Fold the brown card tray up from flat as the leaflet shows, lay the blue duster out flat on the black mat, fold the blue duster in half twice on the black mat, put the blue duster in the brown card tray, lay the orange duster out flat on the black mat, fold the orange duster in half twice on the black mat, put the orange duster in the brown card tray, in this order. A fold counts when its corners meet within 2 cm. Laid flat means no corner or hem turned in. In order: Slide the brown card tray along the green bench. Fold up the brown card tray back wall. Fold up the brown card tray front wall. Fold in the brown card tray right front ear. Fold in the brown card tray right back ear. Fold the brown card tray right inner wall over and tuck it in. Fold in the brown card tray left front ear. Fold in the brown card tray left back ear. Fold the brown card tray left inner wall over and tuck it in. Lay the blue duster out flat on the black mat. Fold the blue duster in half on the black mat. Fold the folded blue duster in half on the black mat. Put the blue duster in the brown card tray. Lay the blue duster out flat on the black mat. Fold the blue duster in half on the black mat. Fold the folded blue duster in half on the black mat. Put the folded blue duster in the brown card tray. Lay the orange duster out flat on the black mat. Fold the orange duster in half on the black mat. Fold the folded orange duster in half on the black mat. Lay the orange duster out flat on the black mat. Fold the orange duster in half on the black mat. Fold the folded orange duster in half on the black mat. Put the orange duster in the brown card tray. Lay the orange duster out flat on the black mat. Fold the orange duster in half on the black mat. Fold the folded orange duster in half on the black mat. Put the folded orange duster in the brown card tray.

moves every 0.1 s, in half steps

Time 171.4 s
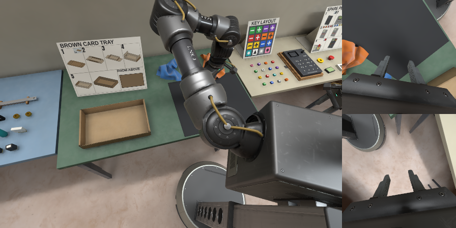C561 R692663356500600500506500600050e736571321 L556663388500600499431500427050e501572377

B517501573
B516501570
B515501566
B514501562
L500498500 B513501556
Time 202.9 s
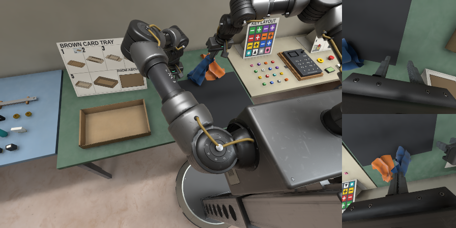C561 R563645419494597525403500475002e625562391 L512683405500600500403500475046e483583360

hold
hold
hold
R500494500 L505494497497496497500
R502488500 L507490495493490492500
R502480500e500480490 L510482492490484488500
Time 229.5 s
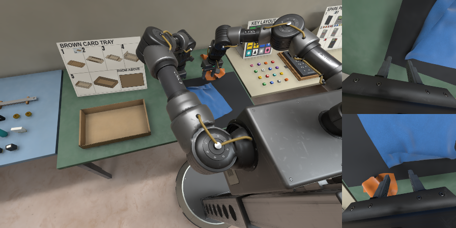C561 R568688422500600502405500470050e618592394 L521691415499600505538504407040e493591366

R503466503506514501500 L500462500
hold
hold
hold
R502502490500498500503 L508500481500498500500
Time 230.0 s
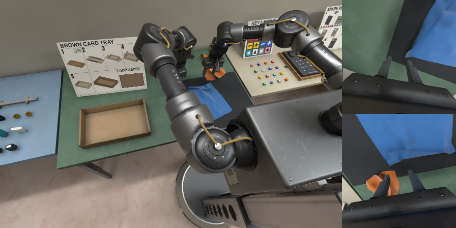C561 R569684423499600505403500475050e620589394 L521687415499600506538506408040e492588365

R503500478498496500507 L522498458498498500503
R503502466498494500500 L534498430498498500500e482490490
R501504457496494499505 L542498413496496499495
R502508453496494499500 L546498402496496499500
R501506451496492499504 L548496402496496499494
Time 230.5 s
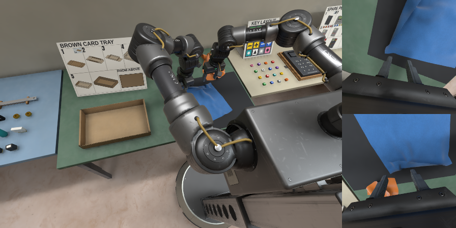C561 R569685414500600503404500471066e622589395 L530686396499600505540505409037e487587363

R501510451496492499500 L549500400494496499500e500498500
R500514453496492499503 L551502401494496499500
R500524461496494499500 L549504400494496499500
R499534467498494500500 L549508400
R497540475498494500500 L546516404496498499503
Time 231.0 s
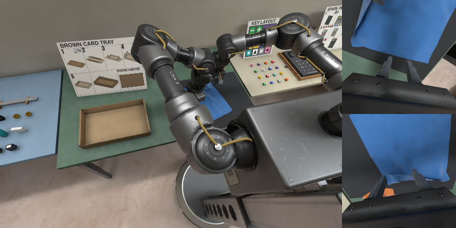C561 R569690404500600501406500465069e623592396 L542687371500600502543502410037e489588364

R497544485 L545526408496496499500e539528519
R497548493500496500500e489530493 L542544413
R498546498500496500504 L537558424498496500496
R498538500 L530556441
R498530498 L520550457
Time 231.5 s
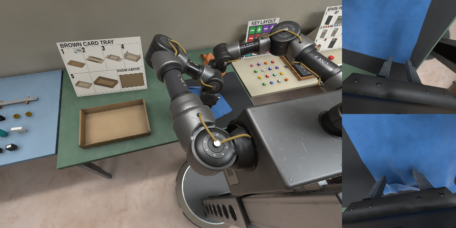C561 R568701402500600500407500462073e620599395 L551699353500600500546500411036e499600369

R498516500500500500497 L509536479
L504530493
L500520500
L500514500
L500506500
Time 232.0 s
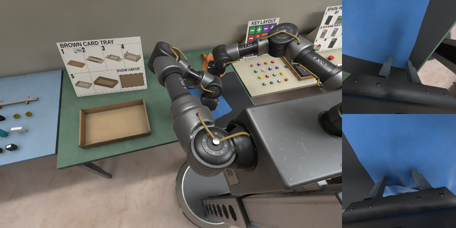C561 R568702402500600500407500462070e620601394 L552704351500600500546500411036e501606369

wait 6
R500498498
hold
hold
hold
R499506504
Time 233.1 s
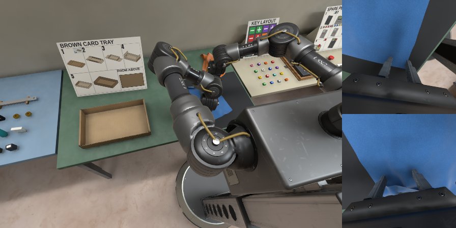C561 R568702402500600500407500462070e620601394 L552704351500600500546500411036e501607369

R496510509
R493510515
R489506520
R488504526502500500500
R486502534504500501500
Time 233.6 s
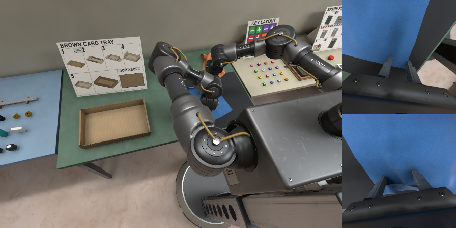C561 R566704406500600500407500462070e617602393 L552704351500600500546500411036e501607369

R483500539507500504500
R481500541509500504500
R483500541511500505500
R482498543513500505500
R482496543515500505500
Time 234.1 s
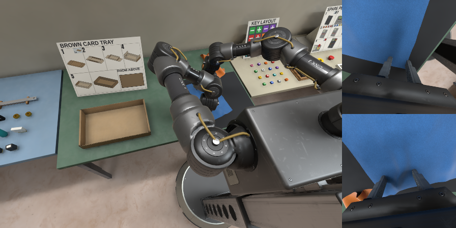C561 R562704416497600508407500462070e614604391 L552704351500600500546500411036e501607369

R481496541515500507500
R479498540515500507500
R481498541515500505500
R481498539513500505500e493514494
R486498534511500505500
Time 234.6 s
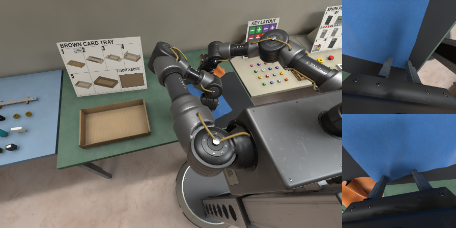C561 R558703425493598519407500462070e611605390 L552704351500600500546500411036e501607369

R491500521
hold
hold
hold
hold
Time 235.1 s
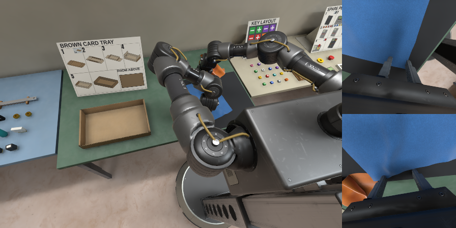C561 R556703429491597522407500462070e611606390 L552704351500600500546500411036e501607369

R499480504
R501458506500502500503
R513442495496512499500
R528442477492524500494
R539456462490532500500
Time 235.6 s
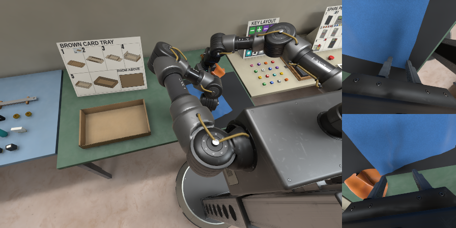C561 R559692427493598520404499472070e615599392 L552704351500600500546500411036e501607369

R545474455490536500491
R546488451488538499500
R544492448487538501495
R544496448487538501500
R545498446488538499497
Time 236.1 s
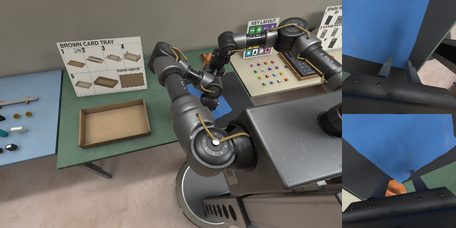C561 R570689414497599513400497504055e626597397 L552704351500600500546500411036e501607369

R544498448488538499500e536500512
R542498448488538499497e532490511
R542500448490538500500
R542502448490538500497e535494510
R540502451492538500500
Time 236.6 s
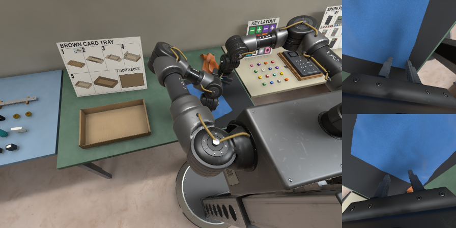C561 R581689402500600505407498536049e635596400 L552704351500600500546500411036e501607369

R540504451492538500497e531492507
R538506449494538501500
R536506451494540501497
R534512450496540499500e522506503
R533514454498538500497e514496503
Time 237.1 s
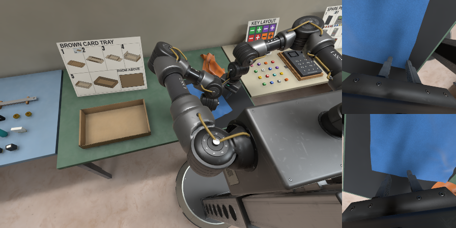C561 R590691389500600501424500565040e643597401 L552704351500600500546500411036e501607369

R533514454498538500500
R533516454498538500497
R533522454498540500500
R532530458500538500500
R523540470500526500500
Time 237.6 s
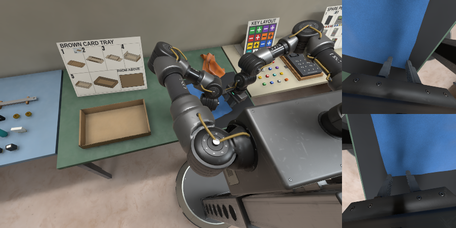C561 R598697378500600500449500586037e647601402 L552704351500600500546500411036e501607369

R512546482500514500500
R504538493e497526497
R500528498500502500503
R500518500
R498512498
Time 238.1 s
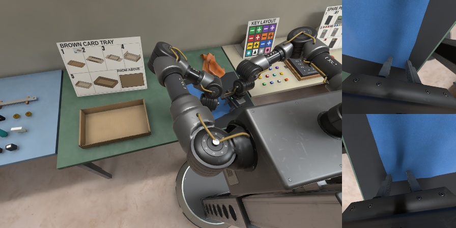C561 R599704377500600500453500588040e647608401 L552704351500600500546500411036e501607369

R500506500500500500496
hold
R500504500
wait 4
R501504496 L498504500
R502504492500502500500 L498504500498504500500
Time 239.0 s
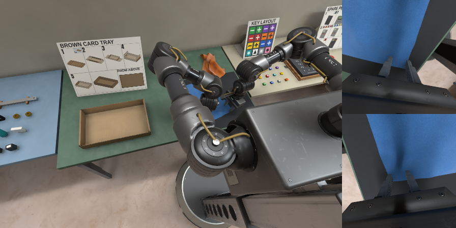C561 R599704377500600500453500588036e647608401 L552704351500600500546500411036e501607369

R502504484500506500500 L497504497498506500500
R503504478498510500500 L493504494500510500500
R504504472498512500500 L492504492500512500500
R505504470500514500500 L490504490500514500500
R503504466500514500500 L490504490500514500500
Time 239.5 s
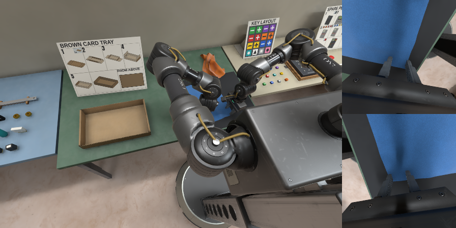C561 R599704371500600500461500592036e645609401 L551704350500600500537500407036e500607368

R502504466500514500500 L490504490500514500500
R501504467500512500500 L492504492498514500500
R502504472500512500500 L491504494498512500500
R503504478498508500500 L493504494500508502500
R501504486498506500500 L495504497500506502500
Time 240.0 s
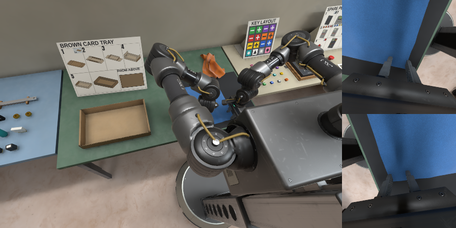C561 R600704364500600500470500595036e642611400 L549704348500600500528500404036e498607368

L498504498
R499502496 L498502500
R498490498e487474501 L498490500
R500478500e483452502 L498478500
R500478502 L500478500
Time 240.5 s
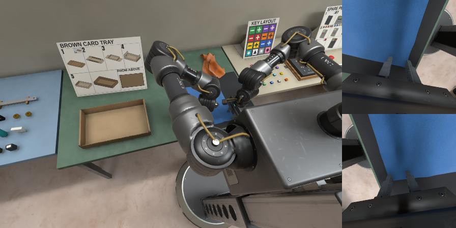C561 R599703364500600500471500596036e640607400 L549703348500600500527500404036e498605368

hold
R500498498500500500500
hold
L500500500
R500502498 L500502498
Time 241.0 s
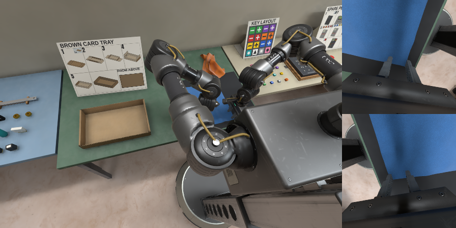C561 R599701364500600500471500596036e640605400 L549701348500600500527500404036e498604368

R503506497 L500506498
R503510497 L500510498
R503512497 L498512498
R503512497 L498510498
R501510494 L498510500
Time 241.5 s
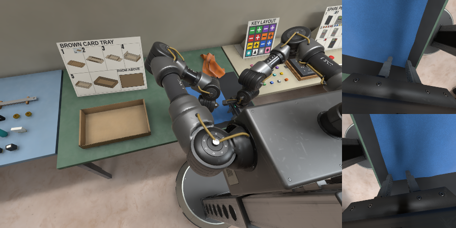C561 R600704363500600500471500596036e640607400 L548704348500600499527500404036e498606368

R501508494 L498508500
R501506496 L498508500
R502504500500500500495 L500504500500500500495
R500504502 L500504502
R499504506500500500490 L499504506500500500490
